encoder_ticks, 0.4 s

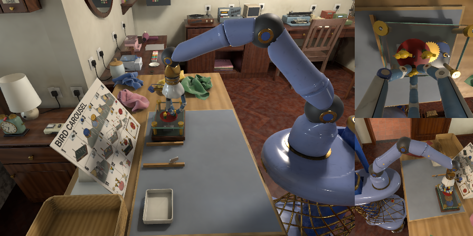R joints 14 38 -6 79 -1 63 103, 570 -189 119, -1 -8 -100, -53 -85 7, 13, tips 0 -14 146, 13 8 146, -12 7 146. Torso joints 515. Base. Camera 557 602 648, 0 -81 -58, -100 2 -3
2209,2476,1975,2943,2041,2766,3221,13,0,-14,146,13,8,146,-12,7,146,515,0,0,2048

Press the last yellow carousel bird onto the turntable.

2209,2476,1975,2942,2041,2767,3221,0,0,-8,144,2,4,141,-1,3,141,515,0,0,2048
